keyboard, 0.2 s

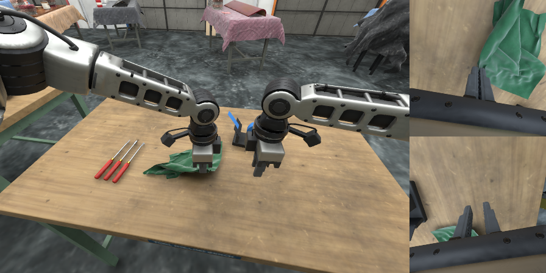R 139 373 281, 0 100 0, -9 0 -100, 21. L -5 410 310, 0 100 0, 0 0 100, 2. Base. Camera 1325, 0 68 73, 100 0 0

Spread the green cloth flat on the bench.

L> d4 f15 s11 e3 x2
